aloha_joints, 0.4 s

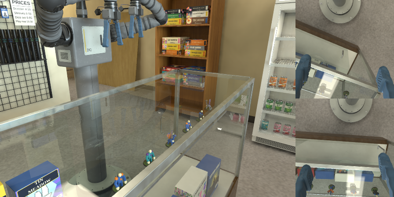R joints 113 34 -77 125 -102 123 -135, 327 -94 1168, 0 0 -100, -13 99 0, 124. L joints 107 42 -62 128 -109 143 -131, 302 157 1201, 0 0 -100, -13 99 0, 124. Camera 1025 -922 1230, -49 81 -32, 86 51 -1
[1.874, 0.724, -1.085, 2.242, -1.907, 2.491, -2.291, 1.00, 1.970, 0.594, -1.339, 2.179, -1.779, 2.152, -2.350, 1.00]

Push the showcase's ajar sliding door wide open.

[1.839, 0.744, -1.068, 2.250, -1.903, 2.468, -2.270, 0.93, 1.892, 0.671, -1.304, 2.208, -1.758, 2.098, -2.305, 0.89]
